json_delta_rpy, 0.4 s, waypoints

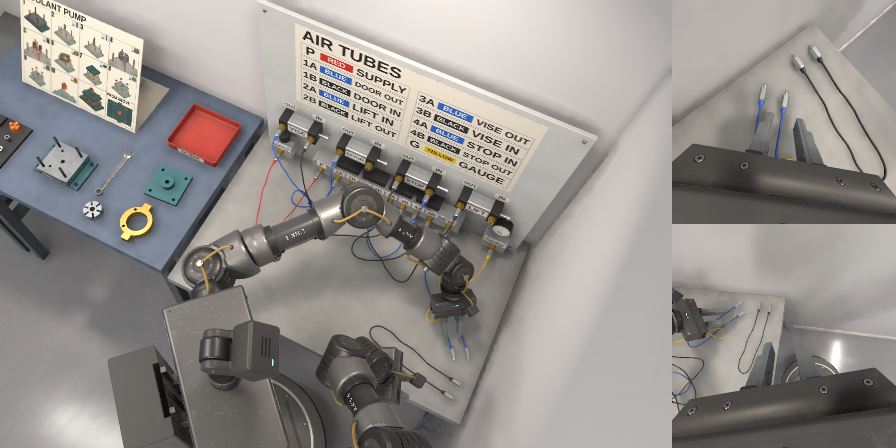R 408 -118 280, 43 -21 -88, -43 -90 0, 28. L 631 10 56, -8 -54 -84, -99 15 0, 28. Base. Camera 110 -330 1692, 18 40 -90, 94 -32 5

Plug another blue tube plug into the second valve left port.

{"right": {"position": {"x": -0.1, "y": -0.3, "z": 0.0}}, "left": {"position": {"x": -4.0, "y": -37.8, "z": -38.1}, "rotation": {"roll": 0.0, "pitch": -0.4, "yaw": 1.6}}, "base": {"forward": 0.1, "left": 0.0, "turn_left": 0.0}}
